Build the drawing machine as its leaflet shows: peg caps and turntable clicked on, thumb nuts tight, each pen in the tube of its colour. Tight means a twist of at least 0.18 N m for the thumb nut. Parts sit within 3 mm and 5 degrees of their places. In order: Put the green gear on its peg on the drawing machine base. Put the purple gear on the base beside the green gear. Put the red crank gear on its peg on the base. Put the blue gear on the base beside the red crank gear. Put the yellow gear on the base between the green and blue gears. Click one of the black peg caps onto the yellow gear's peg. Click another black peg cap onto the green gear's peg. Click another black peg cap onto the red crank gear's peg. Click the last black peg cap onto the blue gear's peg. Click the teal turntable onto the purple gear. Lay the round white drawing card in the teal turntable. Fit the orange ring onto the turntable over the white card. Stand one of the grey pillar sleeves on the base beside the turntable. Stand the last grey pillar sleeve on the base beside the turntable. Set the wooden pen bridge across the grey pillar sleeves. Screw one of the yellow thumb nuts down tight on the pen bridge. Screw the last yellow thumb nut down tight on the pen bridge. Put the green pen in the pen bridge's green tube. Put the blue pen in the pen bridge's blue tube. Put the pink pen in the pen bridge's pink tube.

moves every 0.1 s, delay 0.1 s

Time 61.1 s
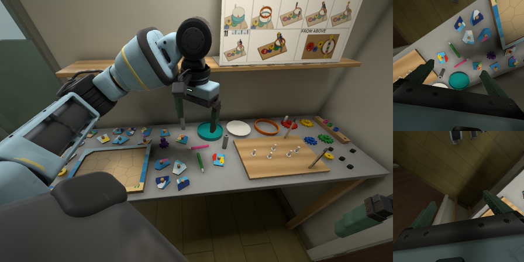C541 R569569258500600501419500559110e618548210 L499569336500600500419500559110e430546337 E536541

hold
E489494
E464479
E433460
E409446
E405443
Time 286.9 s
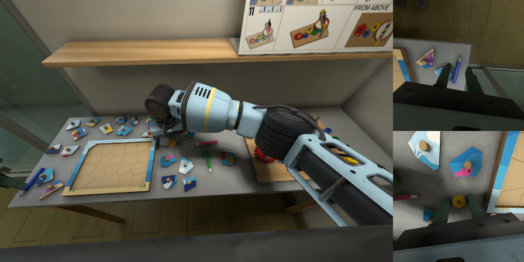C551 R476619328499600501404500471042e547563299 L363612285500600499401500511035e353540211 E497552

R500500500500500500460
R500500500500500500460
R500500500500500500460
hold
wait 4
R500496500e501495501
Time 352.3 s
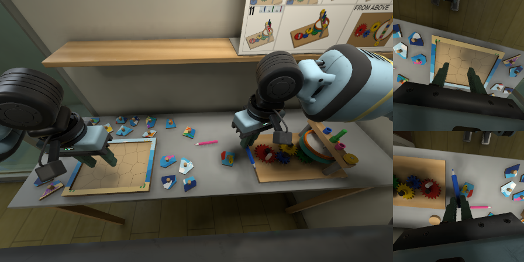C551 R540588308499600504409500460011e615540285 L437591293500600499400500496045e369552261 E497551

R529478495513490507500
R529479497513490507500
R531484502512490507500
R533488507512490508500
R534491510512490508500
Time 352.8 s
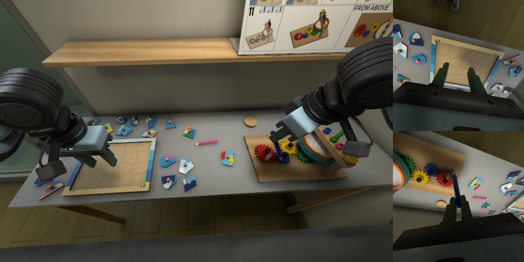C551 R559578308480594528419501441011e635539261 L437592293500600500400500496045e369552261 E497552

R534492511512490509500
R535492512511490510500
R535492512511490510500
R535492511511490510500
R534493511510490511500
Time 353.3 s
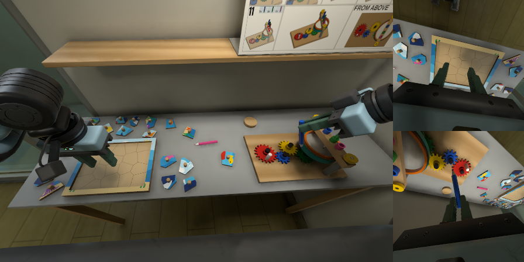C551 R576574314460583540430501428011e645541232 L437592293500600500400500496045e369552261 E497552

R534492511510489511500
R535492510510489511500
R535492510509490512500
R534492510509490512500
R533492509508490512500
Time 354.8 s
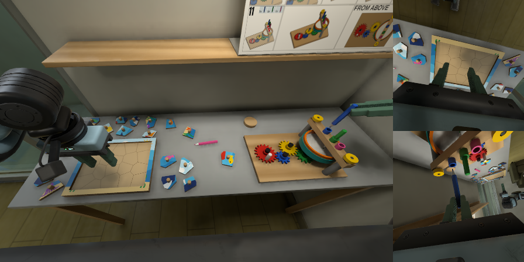C551 R606569322424551539455501411011e646541223 L437592293500600500400500496045e369552261 E497552

R497505500496500495500
R497505501497500494500
R497505502498500494500
R497505502498500495500
R498505501497500495500
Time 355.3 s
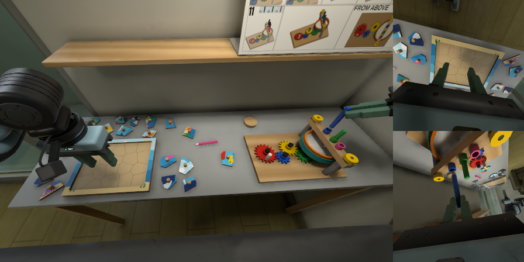C551 R604572323429561536455501411011e646541226 L437592293500600500400500496045e369552261 E497552

R498505500498500496500
R498505501499500497500
R500504501499500498500
R500503500
hold
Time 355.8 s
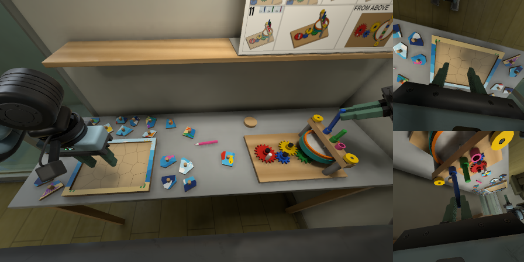C551 R604574323432564535455501411011e646541227 L437592293500600500400500496045e369552261 E497552

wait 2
R501501500
R502502500
R502503500501500501500
R501503499
R499502500500500500500
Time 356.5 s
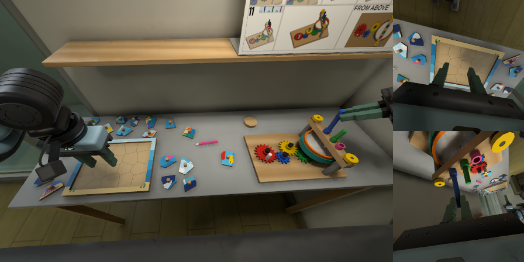C551 R605575323431563535455501411011e646541227 L437592293500600500400500496045e369552261 E497552

R499500502
R499500502
R498500500
hold
R498501501
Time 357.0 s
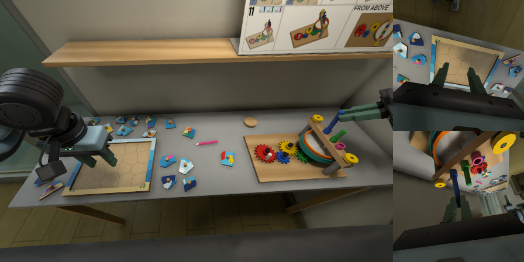C551 R604575323432564535455501411011e646541227 L437591293500600500400500496045e369552261 E497552

R499501501501500502500
R501501500502500504500
R502501499503500506500
R503502498503500506500
R503502498503500506500
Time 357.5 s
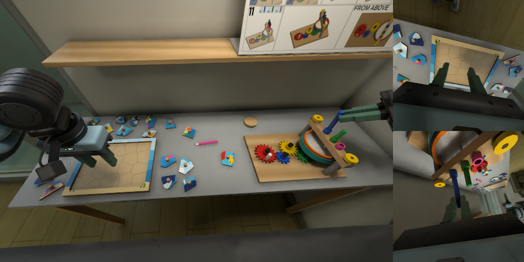C551 R605576322427558537455501411011e646541225 L437591293500600500400500496045e369552261 E497552

R504501498503500506500
R504501499502500506500
R504502499502500505500
R502503499502496503500
R501502499501491501500
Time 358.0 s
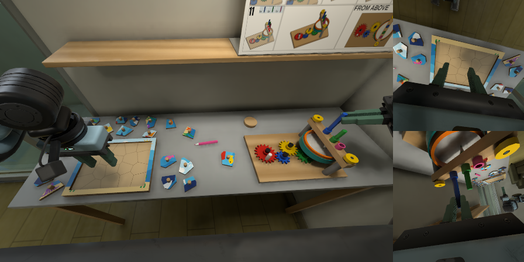C551 R606576322422549539456501410011e646542225 L437592293500600500400500496045e369552261 E497552

R501503499500488500500
R501503500500487499500
R501504500499491499500
R501505500
R501506500
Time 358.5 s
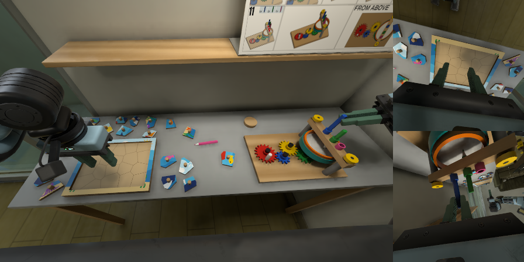C551 R607578322416548524473501404011e645543233 L437592293500600500400500496045e369552261 E497552

R500506500
R500506500
R500506500
R500505500
R500505500
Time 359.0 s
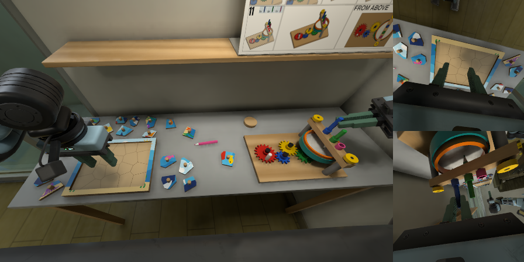C551 R607581322416549524473501404011e645544233 L437592293500600500400500496045e369552261 E497552

R500506500
R500506500
R500505500
R500505500
R500504500
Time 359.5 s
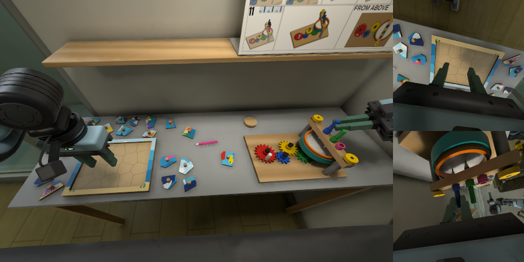C551 R607584322416549524473501404011e645544233 L437592293500600500400500496045e369552261 E497552

hold
hold
R500500499500500500514
R500500499500500500505
hold
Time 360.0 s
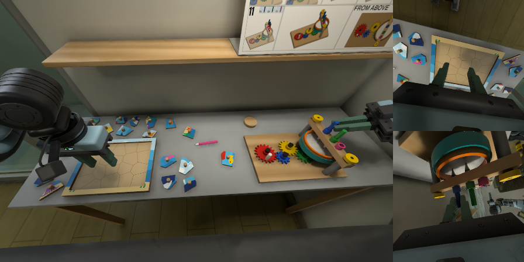C551 R607585322416549524473501404023e645544233 L437592293500600500400500496045e369552261 E497552

hold
hold
hold
R500493501
R500486501
R500483500
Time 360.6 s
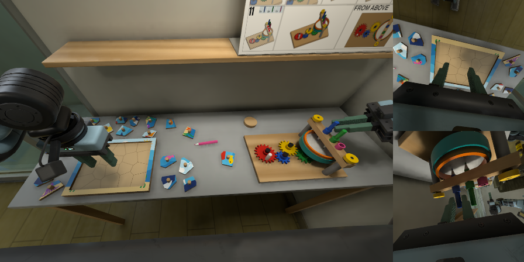C551 R607582322416549524473501404016e645544233 L437592293500600500400500496045e369552261 E497552

R500483500
R496484499500503498500
R491486497499507495500
R485492495498511493500
R481498494496514491500
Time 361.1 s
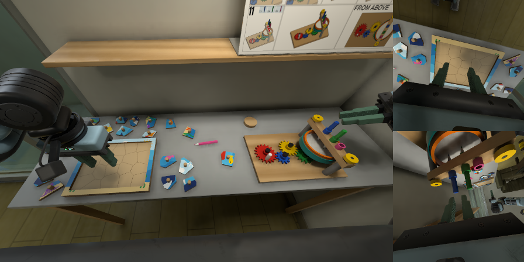C551 R604575321421553529466501406016e646542227 L437592293500600500400500496045e369552261 E497552

R480501493495515491500
R480502492495515491500
R480502492495515491500
R480502492494516491500
R480502491493516492500
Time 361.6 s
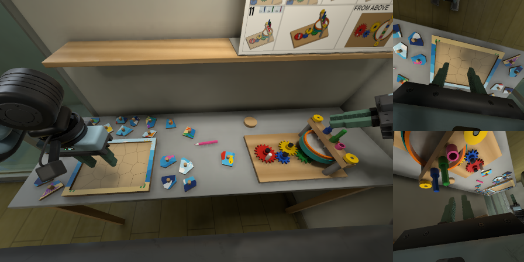C551 R592576316444570544439501421016e646539219 L437592293500600500400500496045e369552261 E497552

R481501491492516492500
R481501491492515493500
R480502491492516493500
R480502491491516493500
R479501491491516494500
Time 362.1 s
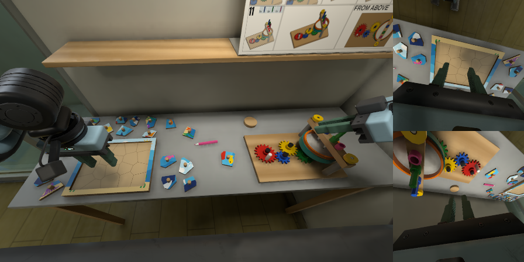C551 R582577312466582546420501440016e646540227 L437592293500600500400500496045e369552261 E497552

R480501490491516495500
R480501489491516495500
R479501489490515496500
R478501489490515496500e487503544
R478501488490516497500e482500544
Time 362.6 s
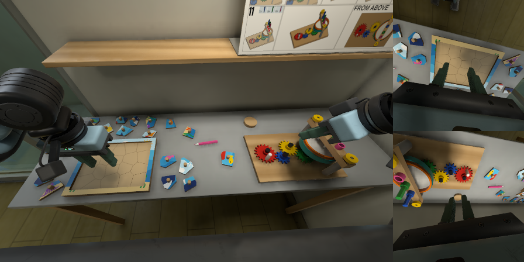C551 R571577306486592538406500465016e641543248 L437591293500600500400500496045e369552261 E497551

R478500488489516497500e481500543
R478501488489515498500e479500540
R478501488489516499500e477500537
R478501488489516499500e476499534
R477501488489515500500e477499530
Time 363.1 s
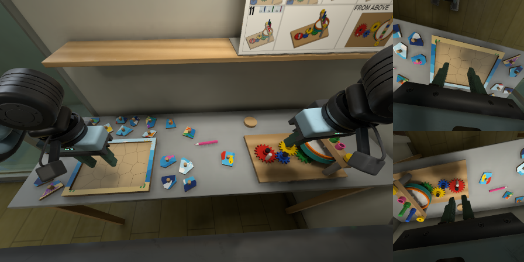C551 R558578299500598519400500498016e630543269 L437592293500600500400500496045e369552261 E497552

R477502489489515501500e479498525
R479503492490516501500e481499521
R482506499490516502500e482503517
R484510505490515503500
R485512510490515503500
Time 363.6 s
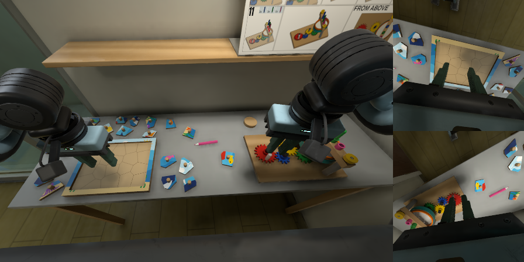C551 R548580296500600501403499524016e620544280 L437592293500600500400500496045e369552261 E497552

R486514513490515504500
R487515515490516505500
R487515515491516505500
R487514515492515505500
R486514515492515506500
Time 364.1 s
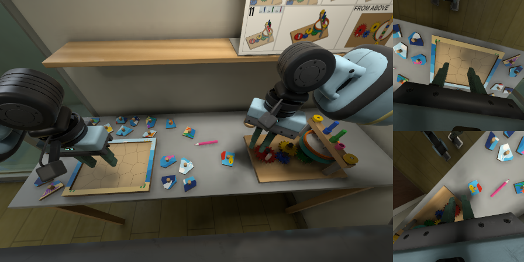C551 R539588305488598482416499554016e615550284 L437592293500600500400500496045e369552261 E497552

R486514515492515507500
R486513516492516507500
R485513516493516507500
R485514516493515508500
R485514516494515508500
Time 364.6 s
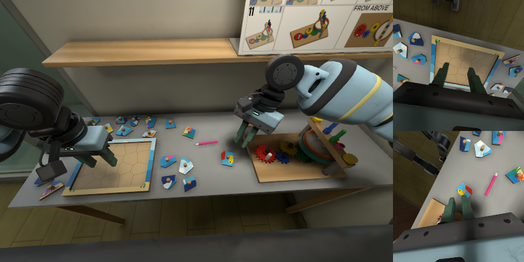C551 R532595313470592475433499574016e612557285 L437592293500600500400500496045e369552261 E497552

R485514517494516509500
R485513517495516509500
R486513518496516509500
R486513518496516510500e499511497
R486513518496515510500
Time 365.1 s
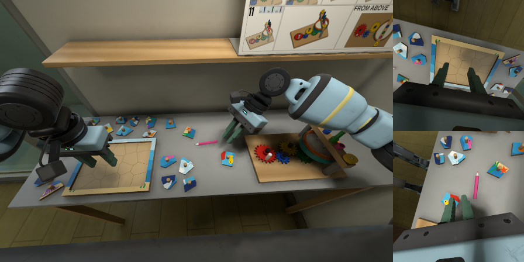C551 R524602322448582477458499591016e610565284 L437592293500600500400500496045e369552261 E497552

R486514518497515510500
R486514517498514509500
R489515513499511507500
R493515509499508505500
R497510504
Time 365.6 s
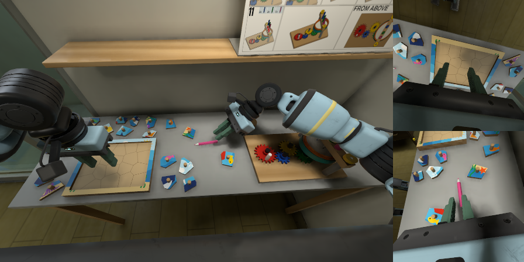C551 R517610331431572488481499598016e609572282 L437592293500600500400500496045e369552261 E497552

hold
hold
hold
R500507498500500500508
R500513496
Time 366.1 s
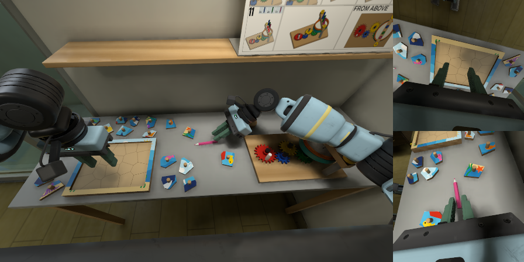C551 R517612331430571489483499599018e609573282 L437592293500600500400500496045e369552261 E497552

R500515496
R500512498
R500507500
R500503500
hold
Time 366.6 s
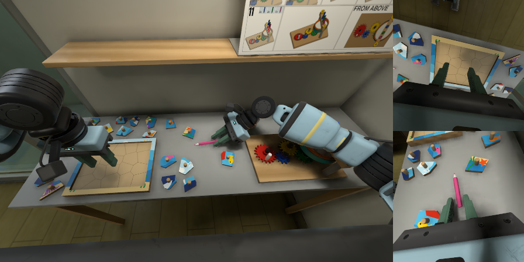C551 R517617330430571489483499599024e608576281 L437592293500600500400500496045e369552261 E497552

hold
R500499500500500500476
hold
hold
hold
hold
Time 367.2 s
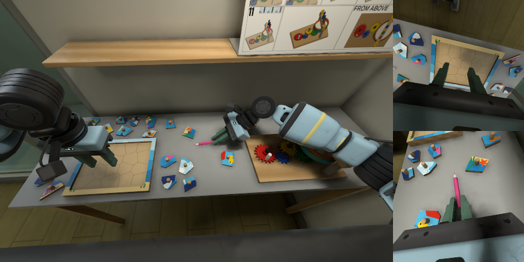C551 R517617330430571489483499599011e608575281 L437592293500600500400500496045e369552261 E497552

hold
R500496500
R501492500500499500500
R505484497501496498500
R510479492501493495500
R515479488502489491500
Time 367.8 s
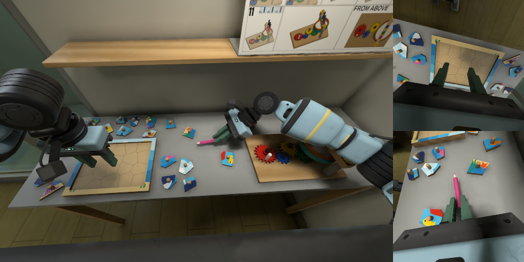C551 R519611329434573486478498598011e610572281 L437592293500600500400500496045e369552261 E497552

R518482485503486489500
R520483485503485489500e505479505
R521484485503485489500
R520484485504485490500
R520484485505485490500
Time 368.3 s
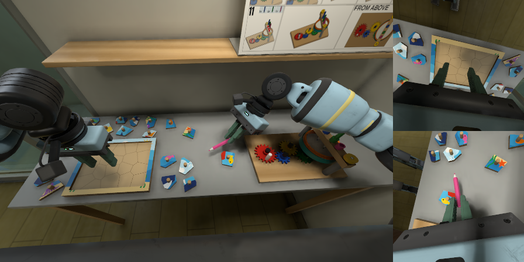C551 R530602320455586477453499588011e613562283 L437592293500600500400500495045e369552261 E497552

R521484486506486490500
R520484487506486490500
R520483487507485491500
R520483487507485491500
R520483487507486492500
